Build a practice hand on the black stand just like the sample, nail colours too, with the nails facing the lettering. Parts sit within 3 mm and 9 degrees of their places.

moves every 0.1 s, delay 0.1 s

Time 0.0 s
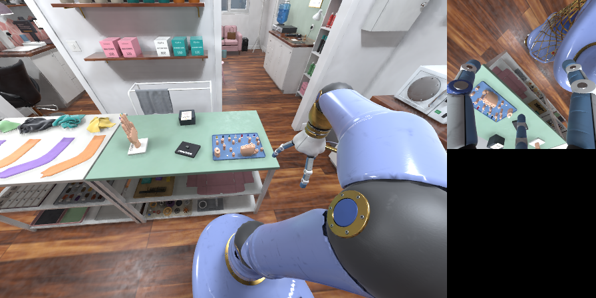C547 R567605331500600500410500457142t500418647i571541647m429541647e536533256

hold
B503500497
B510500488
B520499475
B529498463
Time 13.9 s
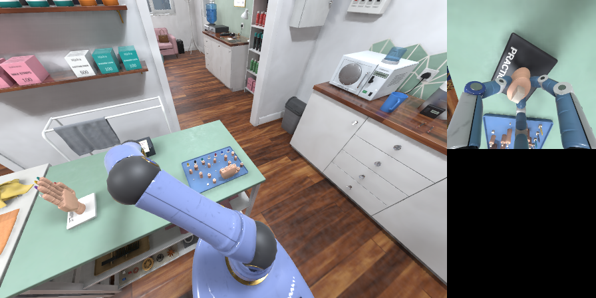C547 R413665345501600498496502600033t500473646i520511646m480511646e457564290

R500508500
R500506501
hold
hold
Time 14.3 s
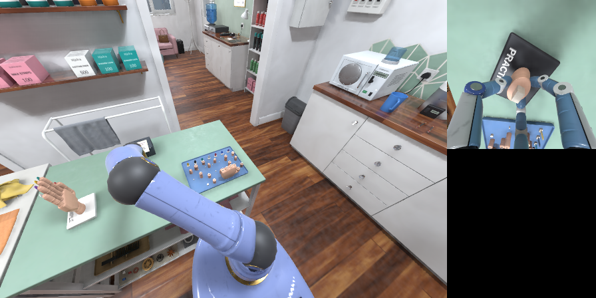C547 R413668345501600497496503600033t500473646i520511646m480511646e456566290

Ri488488493
hold
Rt500513495i490491495m510491495
Rt500505499i497497499m503497499
Rt500499500i500501500m499500500
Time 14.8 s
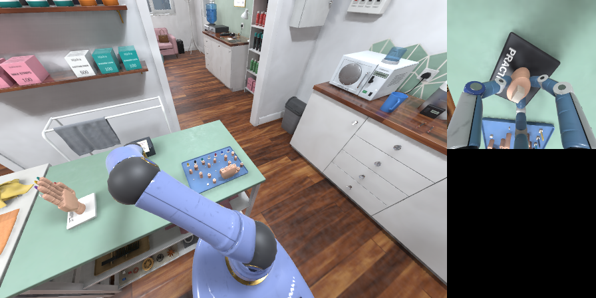C547 R413668345501600498496503600034t500472647i521511646m479511646e456566290

Ri501501500m499501500
Rt500499500i501501500m498501500
Rt500499500i502501500
Rt500495500i506503500m494503500
Rt500494499i507504500m494504500
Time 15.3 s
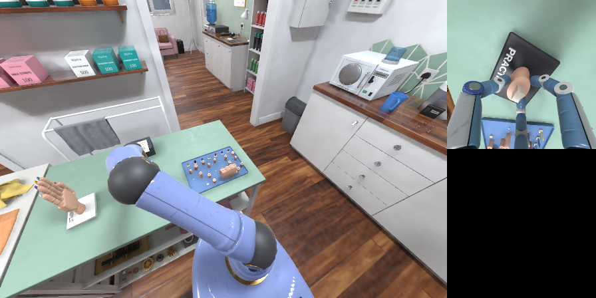C547 R413668345501600498496502600039t500469647i523512646m477512646e456566290

Rt500496499i506504500m495504500
Rt500500499
Rt500501500
R501495500m499501500
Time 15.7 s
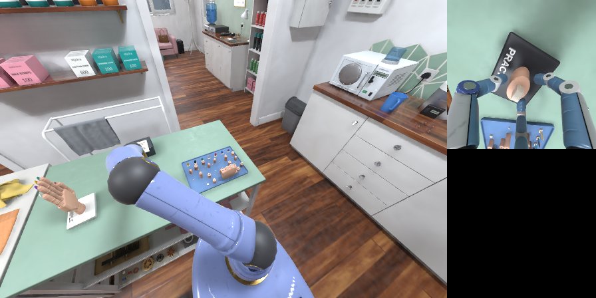C547 R413668345501600498496502600052t500465646i529516646m471516646e456566290

R501488500
R500477500
R500470500
R509469503
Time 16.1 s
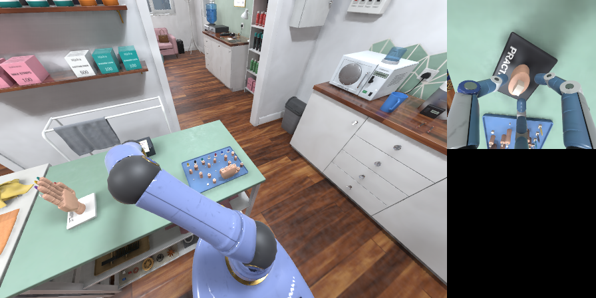C547 R413663345501600498496502600052t500466646i530517646m471517647e458563289

R522471506500499500500t500497500i503502500m497502500
R538474510500497500500t500493500i506504500m494503500
R551476512500496500500e527474499
R557478516500494500500
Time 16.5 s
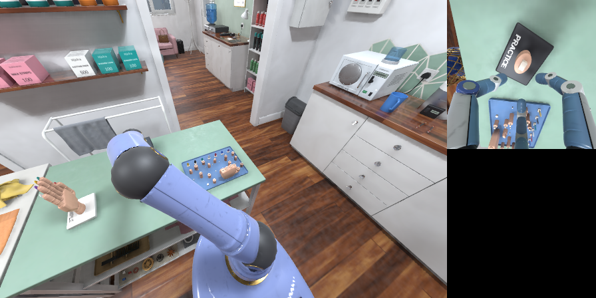C547 R424650348500600498493502600061t500461646i533519647m467519647e468552288

R560478519500492499500
R561479518500490499500
R561479515500490499500
R562482513500490499500
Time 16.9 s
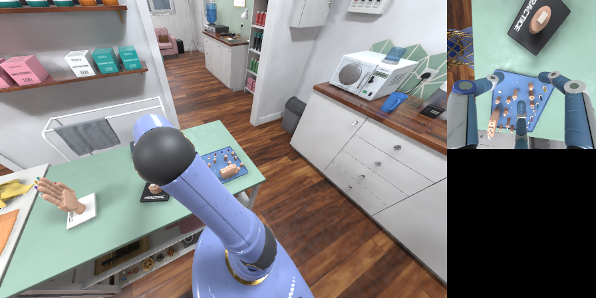C547 R449641355499600498481501598066t500459646i535520647m465520647e483542290

R563485515501491499500
R565490517501491499500e527489503
R565494517500491499500e522493505
R564501517500491499500e518496509
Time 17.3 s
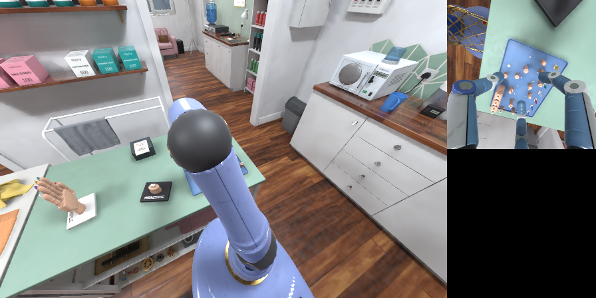C547 R475636361500600500468500595066t500459646i536520646m465520647e495537291

R561509516501491499500e514499512
R554515514501493499500e507502515
R544519511500496499500
R532521508
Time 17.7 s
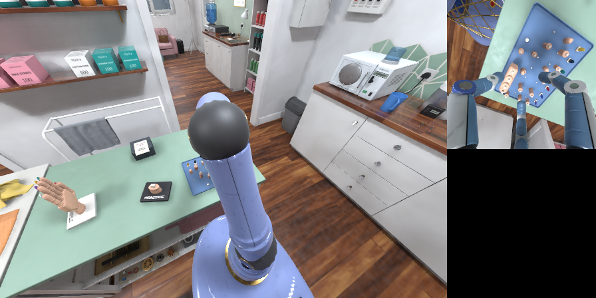C547 R497639367500600500458500591066t500459646i536520646m465520647e499537295

R523522506
R512518504501500500500
R504513502
R501507500
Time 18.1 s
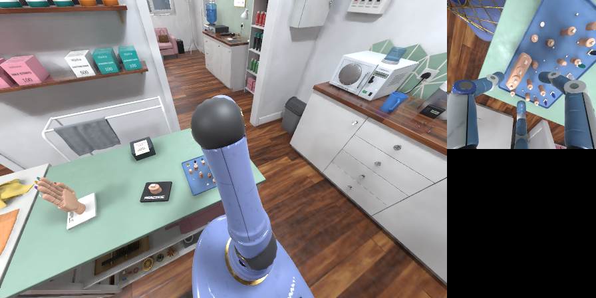C547 R507647370500600500457500590066t500459646i536520646m465520647e498540302

hold
hold
hold
R499503500
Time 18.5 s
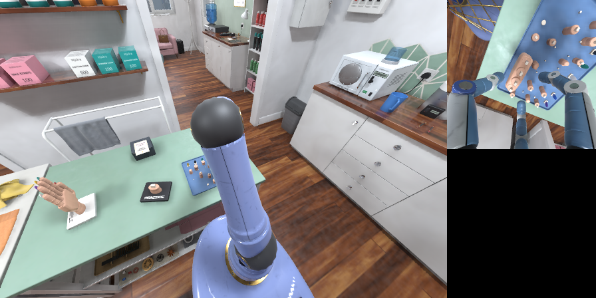C547 R507649370500600500457500590066t500459646i536520646m465520647e498540303

R499509500
R499516500
R500521500
R500522499500499500500
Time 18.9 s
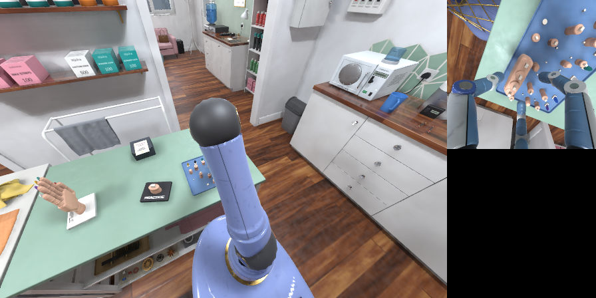C547 R507654370500600500457500590066t500459646i536520646m465520647e497541305

R500521499
R500516499
R500510500
R500505500
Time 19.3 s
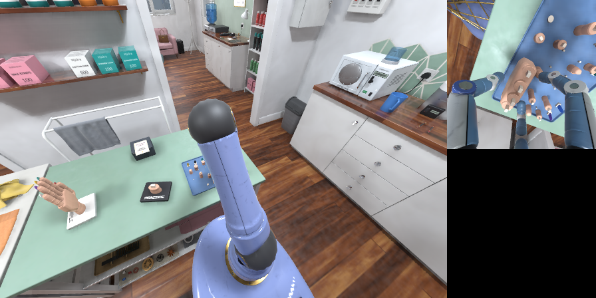C547 R507662369500600500456500590066t500459646i536520646m465520647e495544310

hold
hold
Rt500502500i498499500m503499500
Rt500504500i496498500m504498500
Rt500504500m504498500
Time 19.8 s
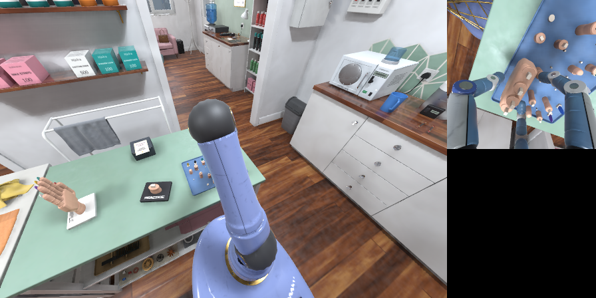C547 R507663369500600500456500590062t500461646i534520647m467519647e495545311

Rt500504500i496498500m504498500
Rt500504500i496497500m504498500
Rt500504500i496497500m504498500
Rt500504500i496498500m504497500
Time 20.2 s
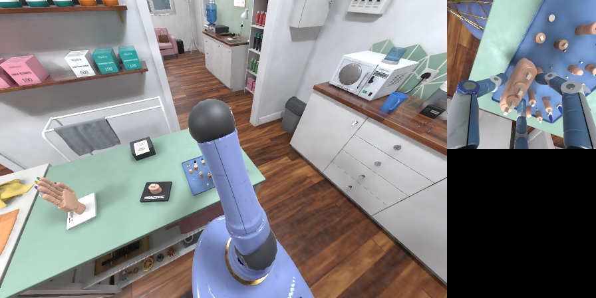C547 R507663369500600500456500590053t500465646i530517647m471517647e495545311

Rt500504500i496498500m504497500
Rt500504500i496498500m504498500
Rt500504500i496498500m504498500
Rt500504500i496498500m504498500
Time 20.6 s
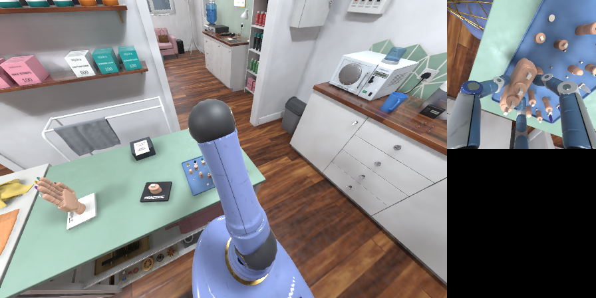C547 R507663369500600500456500590041t500471646i525514647m476514647e495545311

Rt500504500i496498500m504498500
Rt500504500i496498500m504498500
Rt500499500i496497500m504497500
Ri496497500m500499500
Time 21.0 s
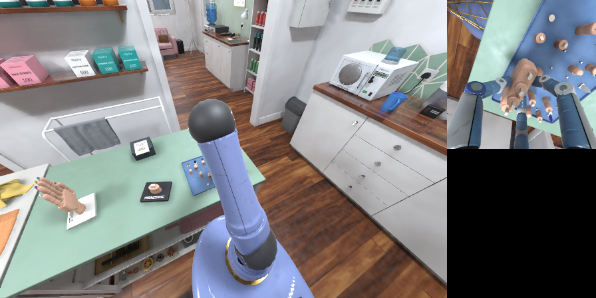C547 R507663369500600500456500590034t500473647i521513647m480512647e495545311

Ri495497500m499500500
Ri495497500
Ri495496500
Rt500501500i498498499m502499499
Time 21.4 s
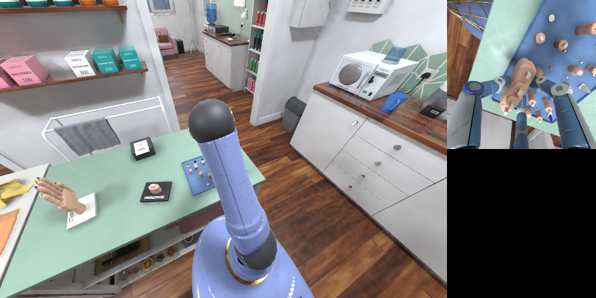C547 R507663369500600500456500590033t500471647i517510648m479512647e495545311

Rt500508497i492495495m509494496
Rt500514495i486491491m516491492
Rt500517494i483489490m518489491
Rt500516494i487488492m511491494
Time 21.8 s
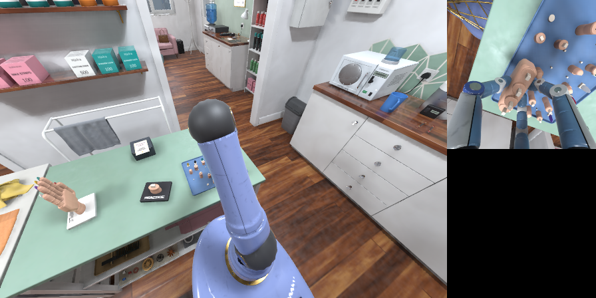C547 R507663369500600500456500590020t500473646i509510644m489509643e495545311

Rt500517493i492488494m506491496
R500499500t500516494i495488495m503491497
Ri496487495
hold
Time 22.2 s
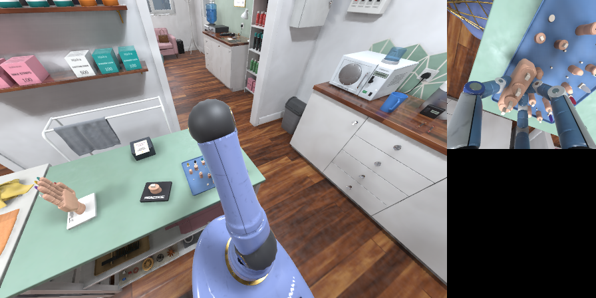C547 R507663369500600500456500590019t500472646i507509644m490509643e495545311

R500495500i497486495m502490497
R500489500
R501481500
R501475500i498486495m501490497
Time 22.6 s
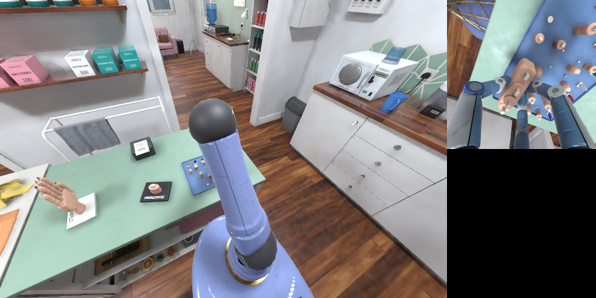C547 R507659369500600500456500590019t500472647i508508644m490508643e496543308

R500474500t500518492i499485495e503492486
R500476500i499485496m500490498
R500483500
R500488501i500486496m499490498
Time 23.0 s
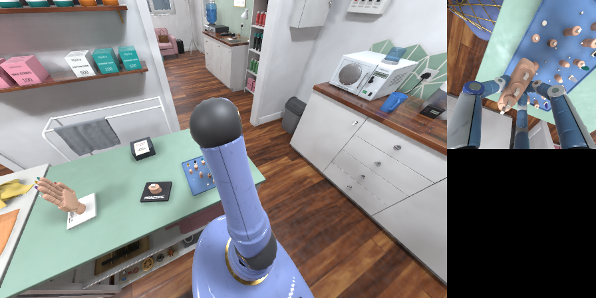C547 R507650369500600500456499590019t500471647i508507644m490507643e498540304

R500494501
Rm498489498
hold
hold
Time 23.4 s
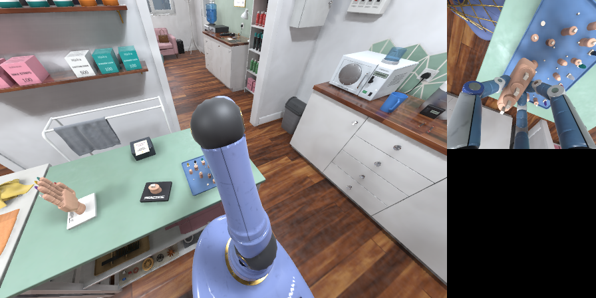C547 R507648370500600500456500590019t500471647i508507644m490507643e498540302

R494498498
R487496496
R476494492500496499500
R467492489500491500500
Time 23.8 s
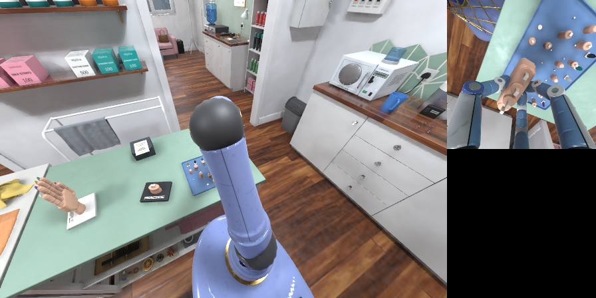C547 R503647368500600500456500590019t500471647i508507644m490507643e498539301

R461491488500482500500
R460491488500473500500
R461491489500468501500
R466491489500467501500
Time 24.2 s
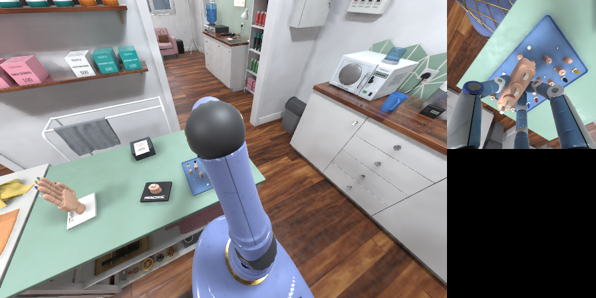C547 R485643363500600501427500569019t500471647i508507644m489507643e498537295

R469491490500466501500
R470491490500466500500
R470491491500466500500t500520492i501487497
R470492491501466500500
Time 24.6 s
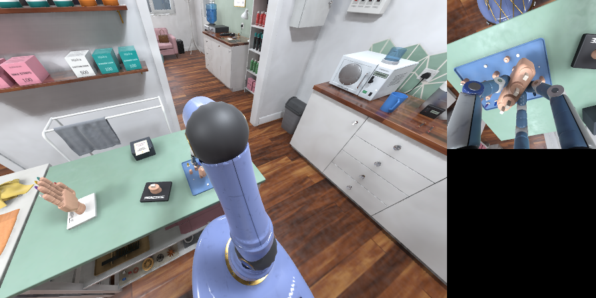C547 R474640359500600501405500532019t500471647i508507644m489507644e498536293

R470493491501466501500e495501496
R470494491500466501500
R469494491500466500500
R470494492501466500500
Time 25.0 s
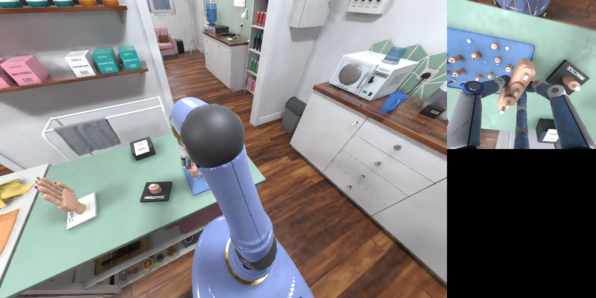C547 R461637356499600501401499483019t500471647i508507644m489507644e497537291

R470494491501466500500
R470494490501466500500
R470494490501466500500
R470494490501466500500
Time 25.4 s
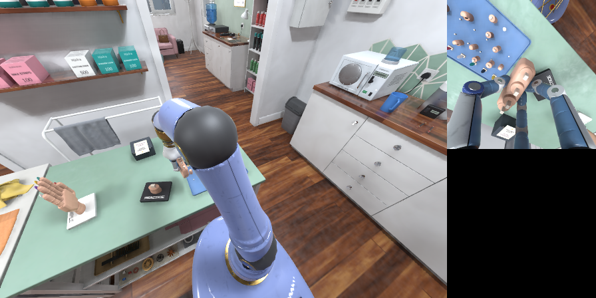C547 R449635352499600502422500438019t500471647i508507644m489507644e494537292

R469495490501466500500
R468497490501466500500
R467498490501466500500
R465499489501467500500
